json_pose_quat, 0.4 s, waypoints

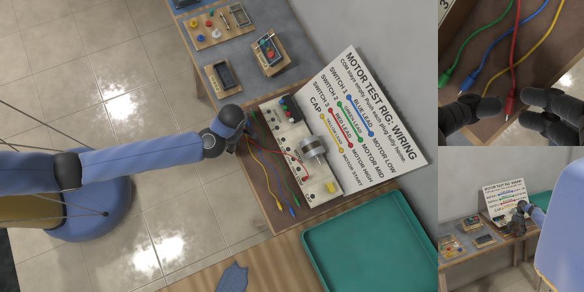R 854 -238 23, 16 9 -98, -77 -61 -18, 20, tips 0 -22 159, 15 20 160, -15 20 160. Base. Camera 654 -549 1081, 11 27 -96, 92 -39 0
{"arm": {"position": [0.854, -0.238, 0.023], "rotation": [0.073, -0.895, 0.437, -0.052], "gripper": 0.020, "thumb": [0.000, -0.022, 0.159], "index": [0.015, 0.020, 0.160], "middle": [-0.015, 0.020, 0.160]}, "base": [0.000, 0.000, 0.000]}

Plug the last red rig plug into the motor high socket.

{"arm": {"position": [0.857, -0.237, 0.002], "rotation": [0.001, -0.896, 0.443, -0.001], "thumb": [0.000, -0.022, 0.160]}, "base": [0.000, 0.000, -0.001]}
